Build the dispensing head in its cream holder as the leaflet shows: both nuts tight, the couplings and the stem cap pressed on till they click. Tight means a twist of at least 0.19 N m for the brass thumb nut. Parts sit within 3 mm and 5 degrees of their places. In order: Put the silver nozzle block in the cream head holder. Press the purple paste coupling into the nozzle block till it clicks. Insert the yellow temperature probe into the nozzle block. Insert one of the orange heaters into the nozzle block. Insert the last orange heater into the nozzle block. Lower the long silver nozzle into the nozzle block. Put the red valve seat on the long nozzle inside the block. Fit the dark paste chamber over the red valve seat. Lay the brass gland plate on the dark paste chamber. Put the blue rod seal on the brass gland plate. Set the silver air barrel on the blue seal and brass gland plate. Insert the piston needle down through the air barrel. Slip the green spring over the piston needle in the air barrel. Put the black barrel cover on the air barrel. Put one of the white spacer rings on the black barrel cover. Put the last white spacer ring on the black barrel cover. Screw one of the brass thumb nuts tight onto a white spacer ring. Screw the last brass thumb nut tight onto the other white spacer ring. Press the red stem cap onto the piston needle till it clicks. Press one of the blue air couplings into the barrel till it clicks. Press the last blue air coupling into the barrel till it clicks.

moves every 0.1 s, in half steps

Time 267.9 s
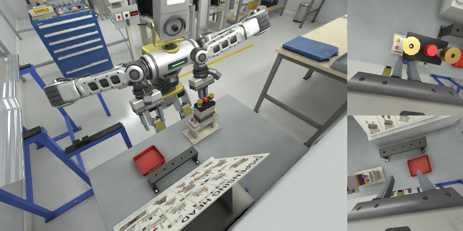C547 R476624355519594472417500444060e395589366 L530635400515597479417500444014e585564441

hold
L500500500500500500510
L500500500500500500505
L500490500
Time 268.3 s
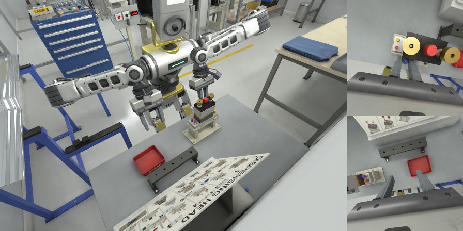C547 R476624355519594472417500444060e395589366 L530635400515597478417500444019e585564441

L500472500
L501448497500504500500
L502424493497510499500
L511416475497518499500
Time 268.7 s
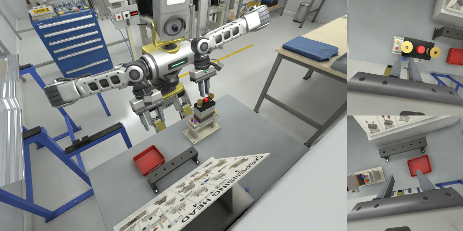C547 R476624355519594472417500444060e395589366 L530622399514596476414500449019e586561445

L522426449497528499500
L533452425495532497500
L540484409493534498500
L542510403493534498500e512536479
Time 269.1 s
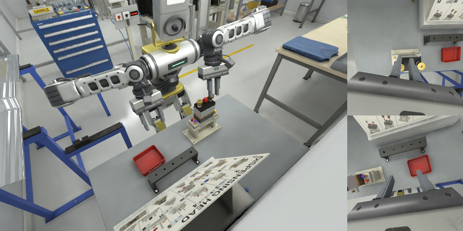C547 R476624355519594472417500444060e395589366 L538614383509595471404499470019e588564445

L543530404495534497500e511540475
L538544408493534498500e510546472
L535558413494532500500e510552472
L535564418494530500500
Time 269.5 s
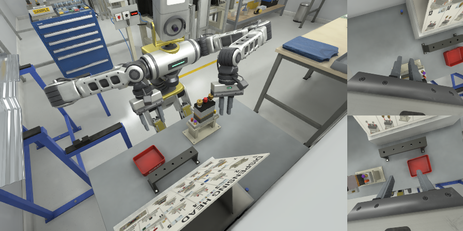C547 R476624355519594472417500444060e395589366 L546622366503594467400500491019e591573439

L535566418494530500500
L533566418494530500519
L533566420494530500500
L533566420494530500500
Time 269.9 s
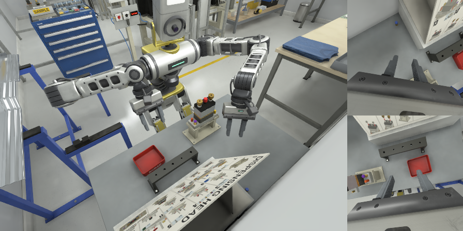C547 R476624355519594472417500444060e395589366 L555637347494593463401500516038e590586432

L531566421494530502500
L530568421494530502500
L530570423492528502500
L524572436494526500500
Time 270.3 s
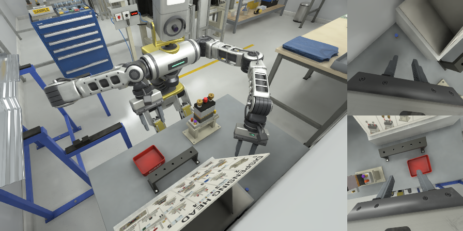C547 R476624355519594472417500444060e395589366 L561650332486592463406499534038e584599423

L515570455494520500500
L507552475496514501500
L503526489
hold
